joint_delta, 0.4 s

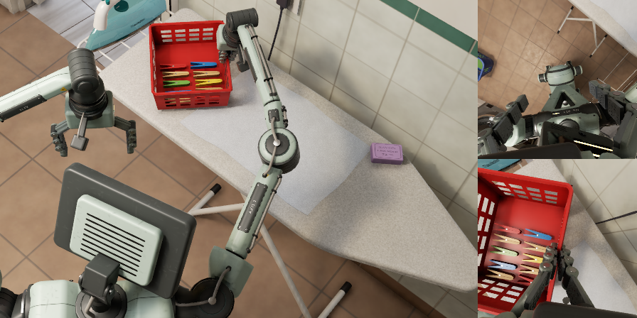R joints 111 32 -106 45 106 -79 13, 782 -317 962, 34 7 -94, 0 -100 -8, 2. L joints 144 16 -81 81 -38 115 -98, 333 -6 1218, 0 0 -100, 0 -100 0, 116. Torso joints 270. Camera -446 -124 2397, 53 -11 -84, -10 -99 7

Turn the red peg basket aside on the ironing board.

R502500505494505496496498 L500501500501500499501500
